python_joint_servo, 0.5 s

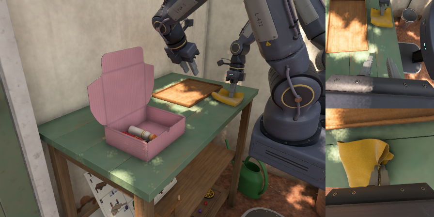R joints -24 43 -26 111 10 31 -15, 421 -143 14, -3 13 -99, 18 -97 -14, 3. L joints 31 18 28 105 8 61 -98, 420 177 196, 0 -58 -82, -100 0 0, 34. Torso joints 530. Base. Camera -128 836 427, 66 -63 -41, -69 -73 0
right.servo_j([-0.419, 0.751, -0.450, 1.945, 0.169, 0.546, -0.256])
right.gripper.move(0.003)
left.servo_j([0.545, 0.310, 0.492, 1.827, 0.137, 1.062, -1.709])
left.gripper.move(0.034)
torso.move(0.530)
base.move(0.000, 0.000, 0.000)

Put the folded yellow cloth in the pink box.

right.servo_j([-0.417, 0.757, -0.445, 1.946, 0.168, 0.539, -0.261])
right.gripper.move(0.008)
left.servo_j([0.544, 0.310, 0.492, 1.826, 0.137, 1.062, -1.709])
